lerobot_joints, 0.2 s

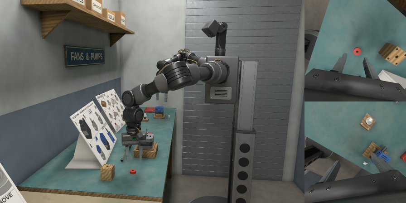R joints 114 50 -127 109 -68 8 94, 483 -391 986, 0 0 -100, 78 -62 1, 94. L joints 98 66 -125 90 -62 3 -133, 450 548 874, -1 0 -100, 92 39 -1, 49. Torso joints 776. Base. Camera 144 1563 1344, 21 -96 -19, -98 -21 0
{"right_j1.pos": 114.5, "right_j2.pos": 50.5, "right_j3.pos": -127.4, "right_j4.pos": 109.2, "right_j5.pos": -68.1, "right_j6.pos": 8.3, "right_j7.pos": 93.8, "right_grip.pos": 85, "left_j1.pos": 97.6, "left_j2.pos": 66.1, "left_j3.pos": -124.7, "left_j4.pos": 90.5, "left_j5.pos": -62.5, "left_j6.pos": 3.2, "left_j7.pos": -133.2, "left_grip.pos": 45, "t1.pos": 776.0, "forward.pos": 0.0, "left.pos": 0.0, "turn_left.pos": 0.0}

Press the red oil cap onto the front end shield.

{"right_j1.pos": 114.5, "right_j2.pos": 50.5, "right_j3.pos": -127.4, "right_j4.pos": 109.2, "right_j5.pos": -68.1, "right_j6.pos": 8.4, "right_j7.pos": 93.9, "right_grip.pos": 85, "left_j1.pos": 95.6, "left_j2.pos": 65.6, "left_j3.pos": -124.8, "left_j4.pos": 89.2, "left_j5.pos": -60.6, "left_j6.pos": 2.7, "left_j7.pos": -132.7, "left_grip.pos": 45, "t1.pos": 776.0, "forward.pos": -0.1, "left.pos": 0.0, "turn_left.pos": 0.0}
